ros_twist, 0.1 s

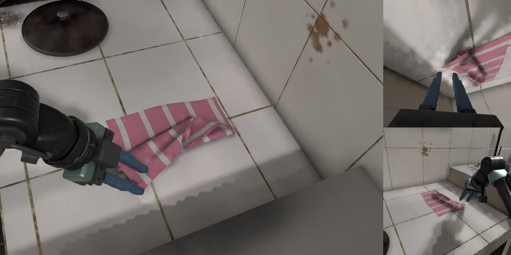R 540 -126 38, 53 -13 -84, 49 85 18, 26. Camera 487 -367 559, 28 49 -83, 92 -39 9

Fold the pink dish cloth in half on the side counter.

twist: {linear: {x: 0.008, y: -0.003, z: -0.028}, angular: {x: -0.29, y: 0.36, z: 0.41}}
gripper: {position: 0.026}
